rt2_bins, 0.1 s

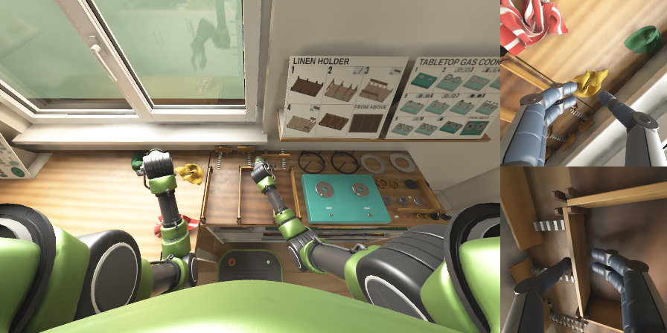R 608 -53 829, 32 -1 -95, -95 0 -32, 27, tips 0 -24 146, 12 20 147, -12 20 147. L 475 363 1042, 20 16 -97, 75 61 26, 32, tips 0 31 146, 12 -18 147, -12 -18 146. Base. Head 0 58. Camera 102 1 1678, 53 0 -85, 0 -100 0

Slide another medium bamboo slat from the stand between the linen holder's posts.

0 128 128 136 128 128 128 200 128 128 128 128 128 128 128 128 128 128 128 128 128 128 128 191 128 128 128 128 128 128 128 128 128 128 128 128 128 128
